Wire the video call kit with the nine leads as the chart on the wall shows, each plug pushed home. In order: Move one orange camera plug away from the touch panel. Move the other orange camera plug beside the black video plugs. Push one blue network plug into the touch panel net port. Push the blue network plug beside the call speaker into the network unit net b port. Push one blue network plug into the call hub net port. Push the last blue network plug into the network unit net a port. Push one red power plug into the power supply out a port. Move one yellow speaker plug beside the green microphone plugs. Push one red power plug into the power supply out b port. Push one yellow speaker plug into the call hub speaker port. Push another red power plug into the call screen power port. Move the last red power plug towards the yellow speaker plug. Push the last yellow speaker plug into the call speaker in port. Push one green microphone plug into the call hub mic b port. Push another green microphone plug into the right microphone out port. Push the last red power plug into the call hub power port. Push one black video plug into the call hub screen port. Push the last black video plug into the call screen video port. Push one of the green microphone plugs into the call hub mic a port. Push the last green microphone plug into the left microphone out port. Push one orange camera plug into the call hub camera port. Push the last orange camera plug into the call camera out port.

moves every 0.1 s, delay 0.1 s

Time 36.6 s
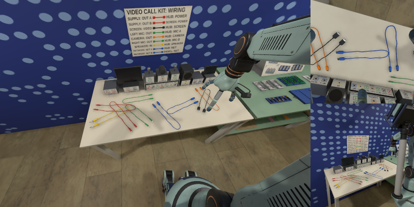C554 R577600334500600500401500510142t500418647i571541647m429541647e558506254 E506554

hold
B502500506
B507499520
B514499537
B520499551
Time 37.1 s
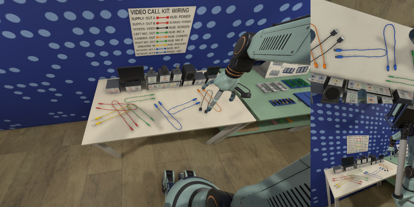C554 R577600334500600500401500510142t500418647i571541647m429541647e559506254 E506554

B523499558
B522499558
B519499550
B513499536
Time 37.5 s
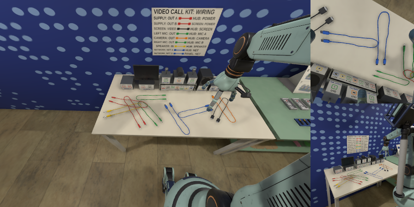C555 R577600333500600500401500510142t500418647i571541647m429541647e558506253 E506554

B506500518
hold
hold
hold
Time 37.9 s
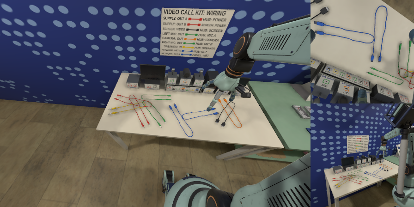C554 R577600334500600500401500510142t500418647i571541647m429541647e558506255 E506554

hold
hold
hold
hold
E488494
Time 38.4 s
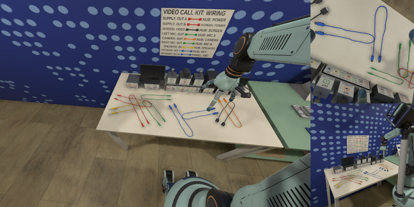C554 R577600334500600500401500510142t500418647i571541647m429541647e558506254 E506554

E463481
E437468
E425462
E436467
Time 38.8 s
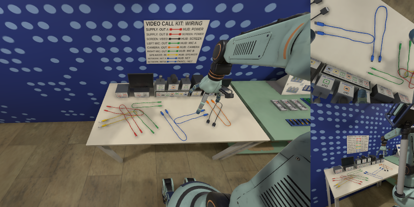C550 R559601343500600500400500493142t500418647i571541647m429541647e554508262 E496549

hold
hold
hold
hold
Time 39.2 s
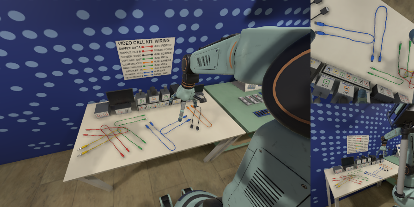C544 R538603350500600500403500476142t500418647i571541647m429541647e548510270 E486544

hold
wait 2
R506500507500508501500t500511500i491495500m509495500
R513502515500517502500t500512500i490494500m510494500
R517510521499524504500t500511500i491495500m509495500
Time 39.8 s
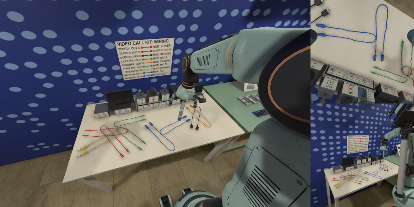C544 R539603353499600500401499484136t500424647i566538647m434538647e548510271 E486544

R519517523497530505500t500507499i491495499m509495499
R519520522496532505500t500506500i491495500m509495500
R518519520496532505500t500505500i491495500m509495500
R517518518497532505500t500506500i490494500m510494500
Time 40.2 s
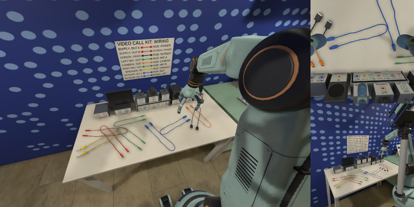C544 R547610362491600497404492528111t500435647i554531647m446531647e550514282 E486544

R516517517497533506500t500507500i490494500m510494500
R516516516496532506500t500508500i490494500m510494500
R515517516495532506500t500508500i490494500m510494500
R514517515495532506500t500508500i490494500m510494500
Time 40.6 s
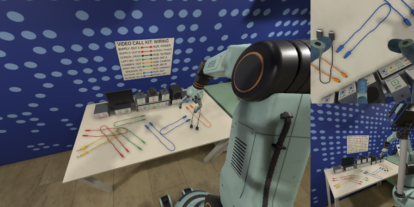C544 R554618370481598497431489571088t500443647i543525647m457525647e554519292 E486544

R514516515495532506500t500508500i489494500m510494500
R514515514495531506500t500508500i489494500m511494500
R514514515494531507500t500511500i489494500m511494500
R514514515494532507500t500512500i489494500m511494500
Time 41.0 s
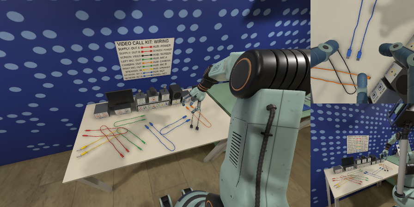C544 R560625376471596501474492596062t500453647i530518647m469518647e559525300 E486544

R514515515493532507500t500512500i489494500m511494500
R514515514493531508500t500512500i490494500m510494500
R514515514493531508500t500513500i495497500m505497500
R514515514492531508500t500513500i496497500m504497500
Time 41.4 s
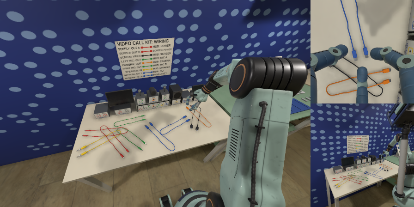C544 R566631383462592506522503597033t500469647i518511647m481511647e565531306 E486544

R513515515492530508500t500505500i497498499m503498499
R514515515491531509500t500506497i489494495m511493495
R514516515491531510500t500505500i499500500m501500500
R514516515491530510500t500507498i493496497m507496497
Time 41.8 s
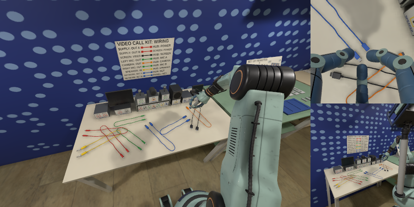C544 R572638390454588513563521575016t500479646i512507645m488506645e571538311 E486544

R514516515491529510500t500512495i488493493m512493493
R515516516490530511500t500500501i504502501m496502501
R515517517490530512500
R515518517490529512500
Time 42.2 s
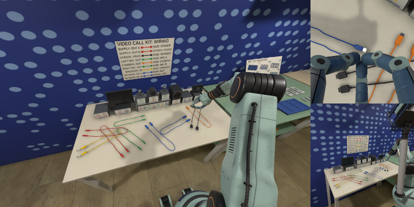C544 R578645397448583522583542536007t500486645i509505644m491504644e578546316 E486544

R516518517490529513500m496503502
R517519519490529513500
R518521520490528513500
R520524522490528514500
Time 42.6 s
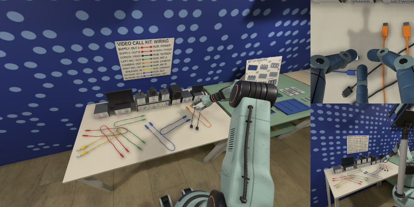C544 R585653405445577532579560492019t500482647i515509646m484509647e584556320 E486544

R521525523492527514500
R519523521495522512500
R517520518497516509500
R510511510498509504500
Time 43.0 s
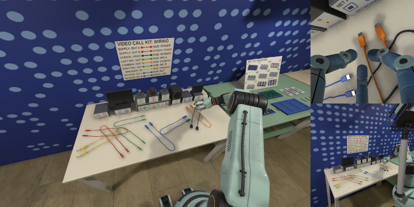C544 R593663415444570544557571459019t500482647i515509646m484509647e591570324 E486544

R503503503
hold
R499500500501500500500
hold
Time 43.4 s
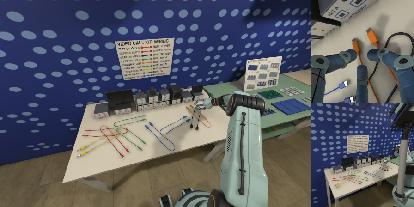C544 R595664417445570546553572455019t500482647i515509646m484509647e592575325 E486544

hold
R498506509500498500500t500504500i496498500m504498500
R496512517500497500500t500507497i493496497m508495496
R496517516500496500500t500503500i497498500m503498500
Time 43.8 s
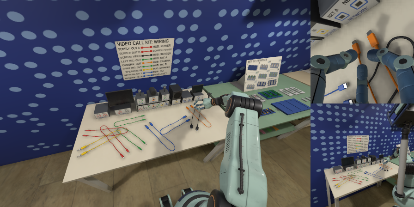C544 R594666420444569545554572456016t500484647i514508646m486508647e592577326 E486544

R498517511500496500500t500508496i491495495m509495495
R500516505501497500500t500498501i502501501m498502501
R500515502501497500500t500505498i493496497m507496497
R500512501t500496502i504502503m496502503
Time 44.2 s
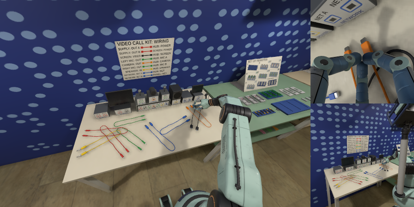C544 R593673423441569542556572460005t500489645i509505644m491505644e593592328 E486544

R500509501
Ri505504504
R499503500i506506504
Ri507508505m499501501
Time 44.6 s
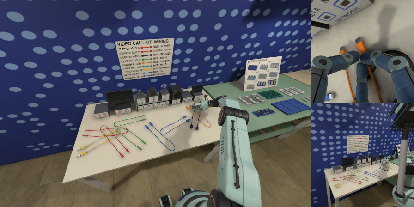C544 R593676424441569541557572461006t500487646i507501643m489506646e593596328 E486544

Ri508509505m499501500
Rt500504500i498502502m509495496
Ri495500499m515492491
Ri485495490m515492491
Rm515493490
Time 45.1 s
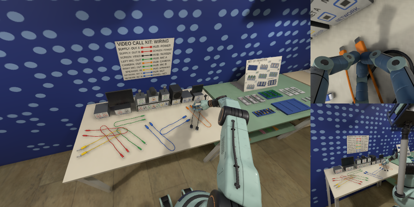C544 R593676424441569542557572460001t500489647i507500644m492503645e593596328 E486544

Rm516495490
Rm515495490
Rm513496491
Rm512496491
